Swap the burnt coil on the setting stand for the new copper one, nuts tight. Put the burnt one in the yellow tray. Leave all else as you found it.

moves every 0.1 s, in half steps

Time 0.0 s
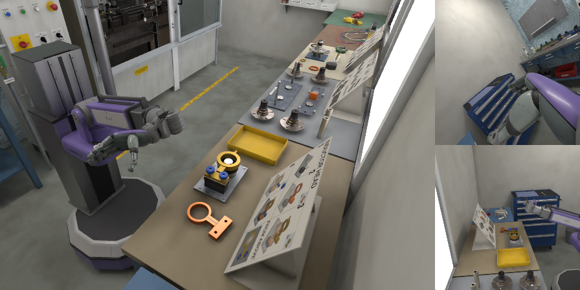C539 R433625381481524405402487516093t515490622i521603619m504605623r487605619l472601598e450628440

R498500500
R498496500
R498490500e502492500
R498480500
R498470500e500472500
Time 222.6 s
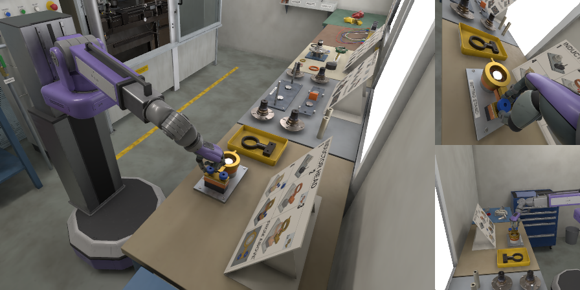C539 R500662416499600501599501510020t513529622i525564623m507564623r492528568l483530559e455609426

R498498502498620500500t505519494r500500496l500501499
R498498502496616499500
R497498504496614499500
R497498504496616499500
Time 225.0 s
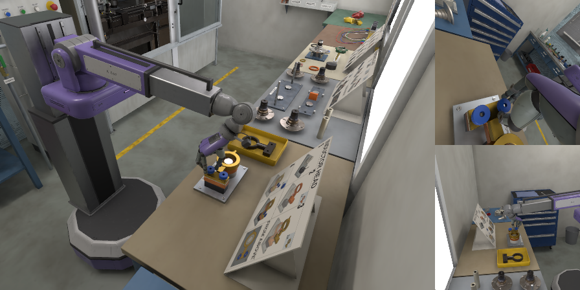C539 R500662417502600499403502476024t514527622i525567623m506566623r492529565l484531557e503609438

R498498498502432502500t500496500i500503500m500504500r500500499
R498500500500400502500t501493499i500509499m500508499r499500503l500500505
R498498502500380502500t501495499i499508499m500509499r499501507l499500505
R498496502498376502500t501498500i499504499m500504500r499501505l499501509
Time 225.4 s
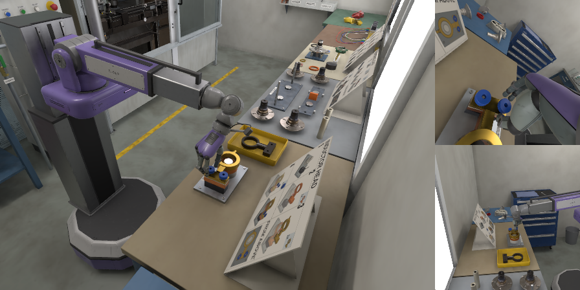C539 R500662417500600501439501421038t515521622i524575623m506575622r492529570l483531561e493610449

R498496500498374500500r500501503l500501505
R496498501498374500500i500499500r500501503
R496498501498376498500t500501500m500499500r500501503l500501502
R496500501500376498500r500501503l500500502
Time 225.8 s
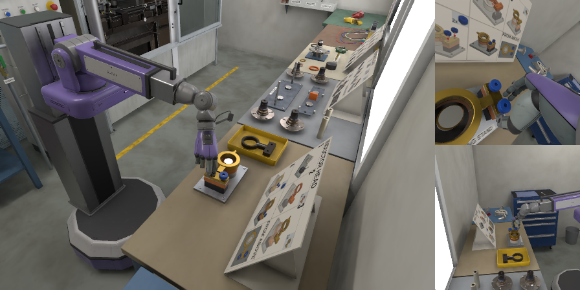C539 R500662417499600501519501402037t515521622i524574623m506574623r492531574l482532565e472609454

R496498501500380498500r500501503l500500502
R496498499501382496500r500500503l500501505
R496496497501384496500
R497496495501388496500l500501502
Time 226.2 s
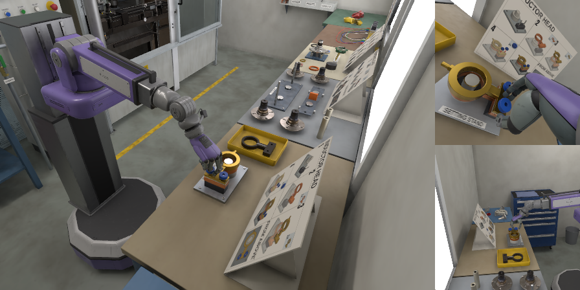C539 R500662417498600500584502445037t515521622i524574623m506574623r492531578l482532570e456609445

R498498498501384496500l500500501
R500498498503378496500
R500498498502376498500
R500496498504374499500
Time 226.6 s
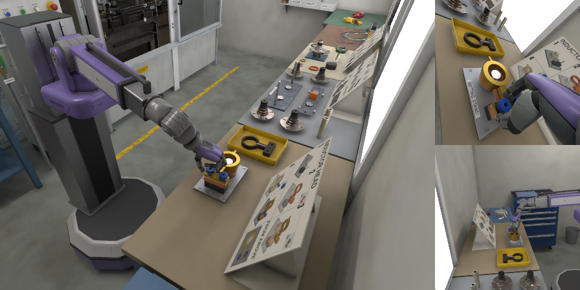C539 R500662417499600498597502524037t515521622i524574623m506574623r492531578l482532570e455609427

R500498500504374499500
R500498500504372499500
R498498500504374501500
R498498500504374503500
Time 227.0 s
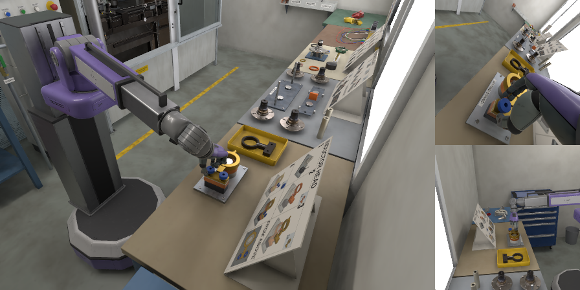C539 R500662417500600499546501589037t515521622i524574623m506574623r492531578l482532570e469610409

R498496500502374502500
R500496500498376500500
R498496500498404500500
R500496502500450500500
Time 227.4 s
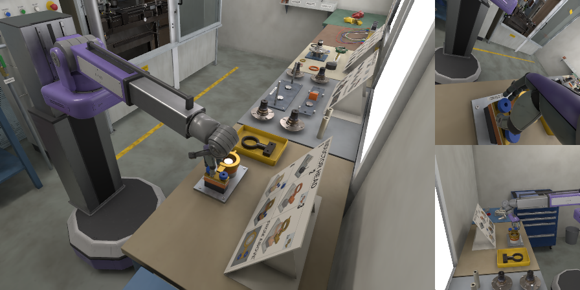C539 R500662416503600498475503597037t515521622i524574623m506574623r492531578l482532570e488609407

hold
hold
Ri500501500
Rt500504500i500498500m500496500
R496498499500504500500t500507500i500494500m500493500
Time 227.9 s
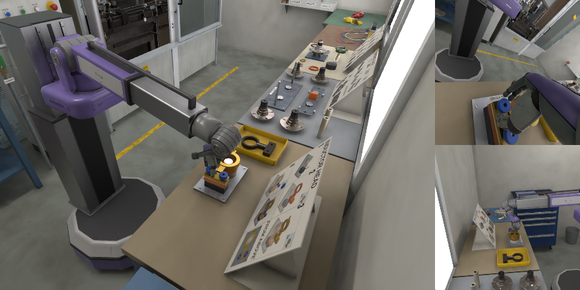C539 R500662417502600499473502596036t515522622i524574623m506573623r492531578l482532570e490609407

R496498499500506500500t500510500i500491500m500490500
R498498500500506500500t500510500i500490500m500495500
R498498500500506500500t500500499i500497501m500499500
R498500500500508500500t501507497i499500499m500496498r500500498l500500499
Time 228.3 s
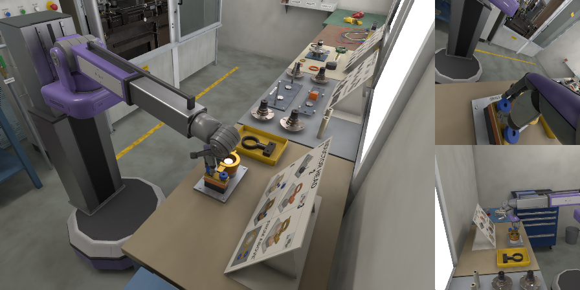C539 R500662417502600498477502597024t515528623i524566623m506567623r492531578l482532570e489609407

R498500500500518500500t502512495i499497498m500493497r500499496l501499496
R498498500502534500500l502499496
R498498502502568502500t502514496i499494498m499492497r500499496l502499496
R498498502502600502500t502515496i499493499m499491497r500499496l501499496
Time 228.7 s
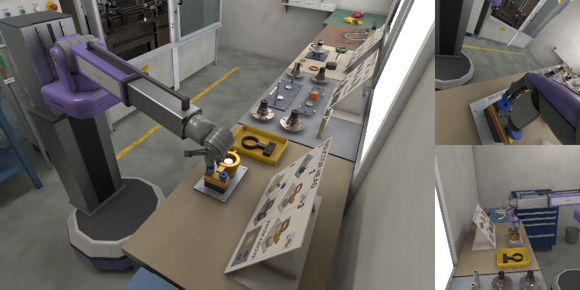C539 R500662416500600499501501600022t515529621i524567622m506566623r492530575l483531566e484610406

R496498501502618500500t502517495i499492499m499490497r500499496l501499496
R498498502502622498500t502518494i499491498m500490497r500499496l501499496
R498498502500626498500r500499496l501500496
R498498502500626498500r500499496
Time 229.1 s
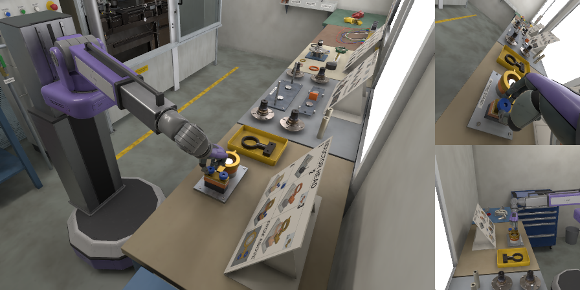C539 R500662416498600500573501568021t515529622i524566623m506565623r492529570l484530560e465609412

R498498502498628498500r500499496
R498498502498626498500r500500496l500500498
R498498502496622497500
R498498502496620497500
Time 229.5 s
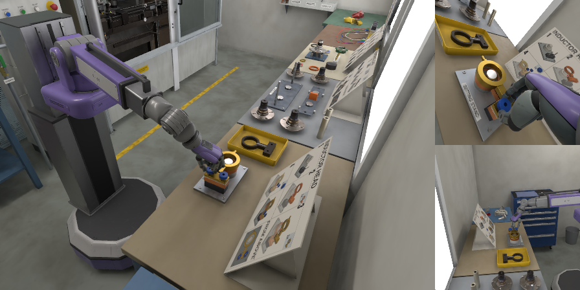C539 R500662417498600501600502499021t515529622i524566623m506565623r492528567l484530557e453609432

R498498502496616499500r500500497l500501500
R500498502498614500500
R500498502498616500500
R500498500496620499500
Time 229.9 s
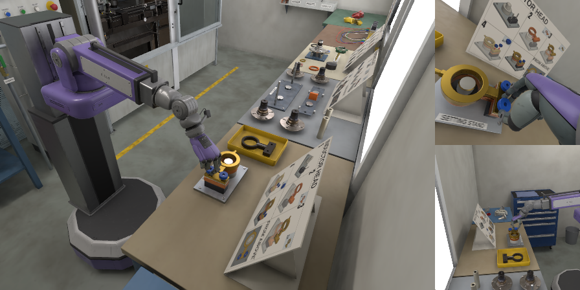C539 R500662417499600502563502422021t514530621i524566623m506565623r492528565l483531556e458609448

R500498500496624501500
R500498498496624501500
R500498498498626502500
R498498498498626502500
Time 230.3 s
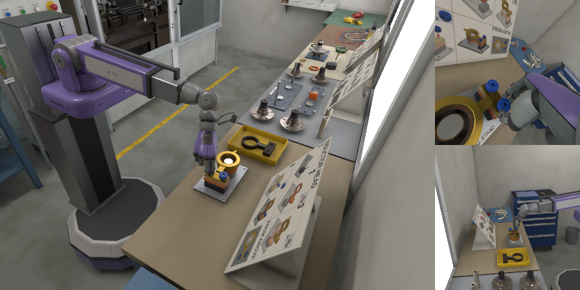C539 R500662417501600501483501401021t514530622i524566623m506565623r492528564l483531556e477609455

R498498498500626502500
R498498498499626504500
R498498498500626502500
R498498498500624498500
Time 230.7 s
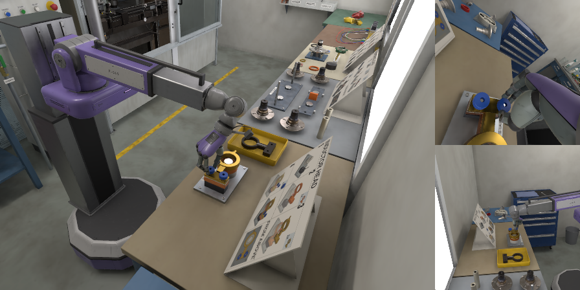C539 R500662417501600500415501448020t514530622i524566623m506565623r492528564l483531556e498610445

R496498497498592498500
R496498497500544500500t504518494m500490496r499501498
hold
hold
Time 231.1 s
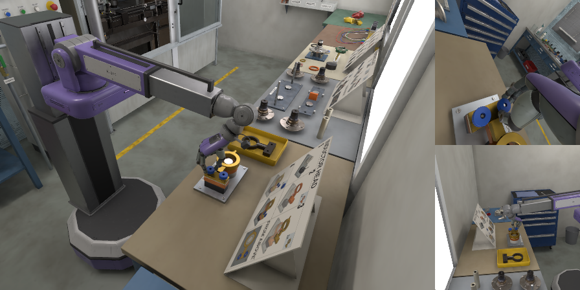C539 R500662417502600498401502486021t514529622i524566622m506565623r492529564l483531556e503610437

R496498497500498500500t504517495i499493499m499491497
R496498497500496500500t502508498i499497500m500496499r500500499
R496498497500494500500t499500500i500501500m500501500r500499500l501500500
R498498498500492500500t500500499r500499500l501500500
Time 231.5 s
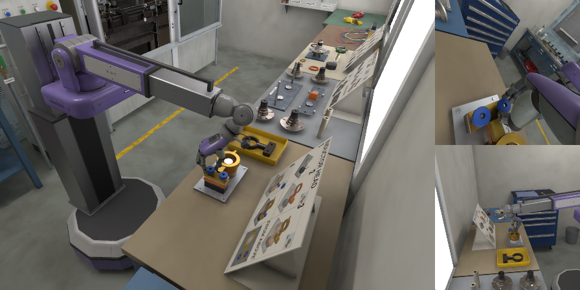C539 R500662417502600498401502484022t514528622i524566623m506565623r492529564l483531556e503610437

R498498498502482502500t500500499i500501500m500501500r500500499l500500501
R498500500502466502500t500500499i500501500m500501500r500501500l500500501
R498500500502432502500t500499500i500502500m500502500l500500501
R498498500500400502500t500494501i500506500m500507500r500500502l500500502
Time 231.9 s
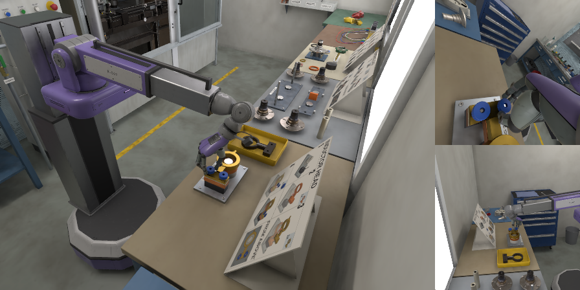C539 R500663417501600500408501460026t514527621i524568623m506567623r492529565l483531557e501610442

R498496500500380502500i500506500m501508499r500500503l500500508
R496496501500374502500t501496500m500505499r499501508l500500509
R496498501500376500500i500501500m500501500r499501507l500500504
R498498502498376498500r499500505l500500505
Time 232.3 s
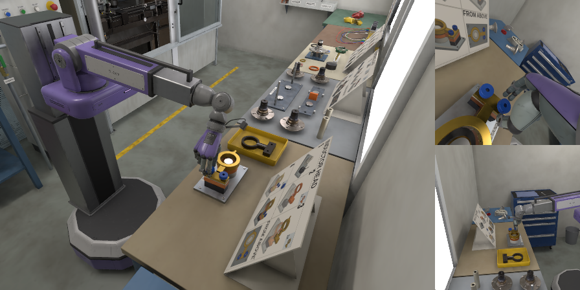C539 R500662417499600501467501405037t515521622i524574623m506574622r492530573l482531564e483609453

R498498502498376498500r500501503l500500504
R496498501500376498500r500501503l500500504
R496498499500378498500r500501502l500501502
R496498497501384496500r500501502l500501502
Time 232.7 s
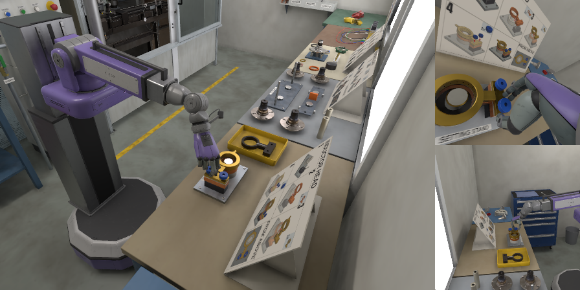C539 R500663417497600501549502413037t515521622i524574623m506574623r491530577l482531568e462609451

R496498497501386496500l500501502
R498496498501388496500l500501502
R498496498503384496500
R498498498503378496500
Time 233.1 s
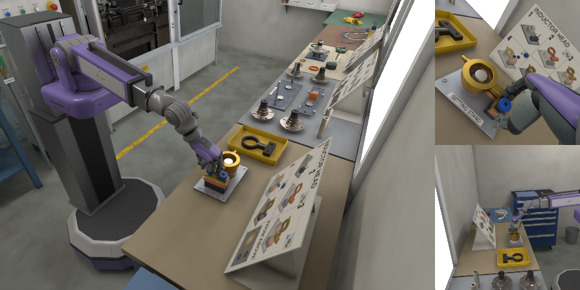C539 R499663417498600499596502471037t515521622i524574623m506574623r492531578l482532570e453609437

R500498498505374497500
R500496498504374499500
R500496500504374499500
R500498500504374499500
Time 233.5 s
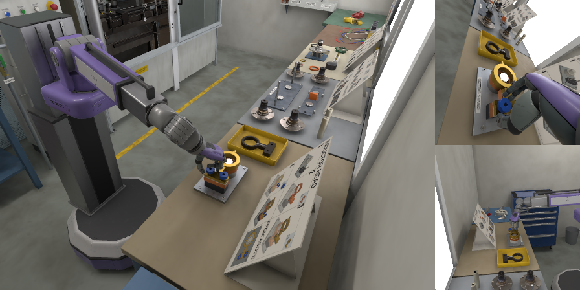C539 R500662417499600498584502554037t515521622i524574623m506573623r492531578l482532570e460609417

R498498500504374501500
R498498500504374503500
R500498500502374500500
R500498500500374500500
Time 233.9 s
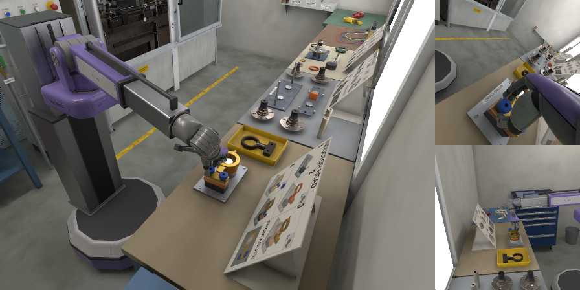C539 R500663417501600499515501599037t515521622i524574623m506573623r492531578l482532570e480610406

R500496500498406500500
R500496502500450500500
R498496502
hold
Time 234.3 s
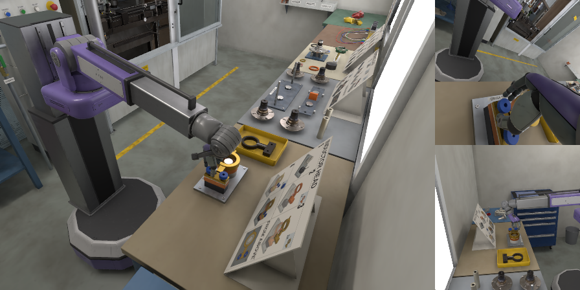C539 R500662417503600499472502596037t515521622i524574623m506573623r492531578l482532570e490610407

hold
hold
hold
R498498500500504500500t500503500i500497500m500496500
R498498500500506500500t500507500i500494500m500493500
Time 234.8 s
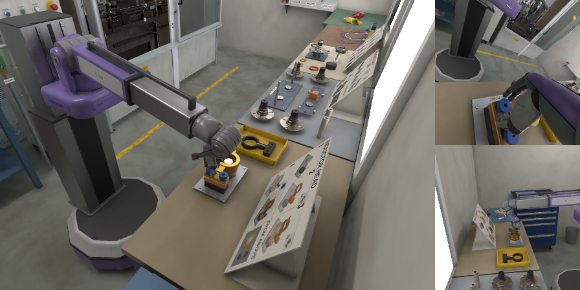C539 R500662417502600499473502596033t515523622i524572623m506571623r492531578l482532570e490610407

R498498500500506500500t500510500i500491500m500490500
R498498500500506500500t500510500i500490500m500495500
R498498500500506500500t500498500i500495500m500500499
R498498500500508500500t501505498i499497499m500496498r500500499
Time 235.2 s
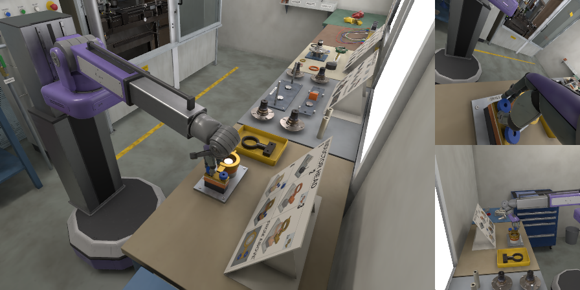C539 R500662417502600499477502597024t515527622i524566623m506567623r492531578l482532570e489610407

R498500500500524500500t502517494i498492498m499489496r500499496l501500497
R498498500500546500500t503527489i498487496m499486495l502499496
R498498500502576500500t503522492i498489497m500489496r500499496
R498498500502604500500t504523491i498488497m500489496r500499496l502499496
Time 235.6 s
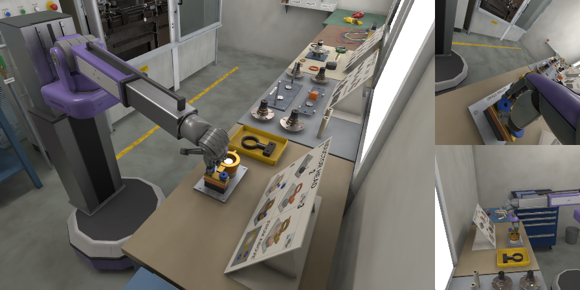C539 R500662416500600499515501599020t514529621i524566623m506565622r492530575l483531566e483610406

R498498500502620500500t504525490i498487496m500487495r500499496l501499496
R498498500502624500500t504527488i498485496m499486494r500499496l501499496
R496498501500624498500r500499496l501499496
R496498501498622498500r500499496
